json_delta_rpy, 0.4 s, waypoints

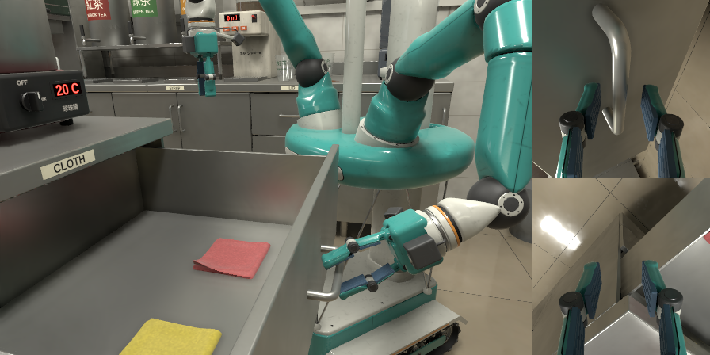R 468 -78 908, 0 0 -100, 0 100 0, 38. L 486 472 693, 82 -39 -43, -31 32 -89, 38. Camera 780 811 990, -45 -83 -32, -88 48 -3

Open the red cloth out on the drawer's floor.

{"right": {"position": {"x": 0.1, "y": 1.5, "z": -0.7}, "rotation": {"roll": 0.0, "pitch": 0.0, "yaw": -2.5}}, "left": {"position": {"x": -7.3, "y": 3.0, "z": 3.8}}}
